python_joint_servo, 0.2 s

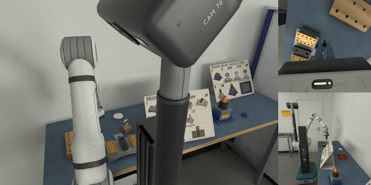R joints 102 26 114 0 40 -129, -36 -466 161, 0 -1 -100, 46 -89 1, 10. Torso joints 588. Base. Camera 79 369 806, -36 -81 -47, -91 41 0
arm.servo_j([1.774, 0.446, 1.994, 0.000, 0.694, -2.254])
arm.gripper.move(0.010)
torso.move(0.588)
base.move(0.000, 0.000, 0.000)

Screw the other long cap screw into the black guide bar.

arm.servo_j([1.816, 0.441, 2.005, -0.004, 0.688, -2.359])
arm.gripper.move(0.000)
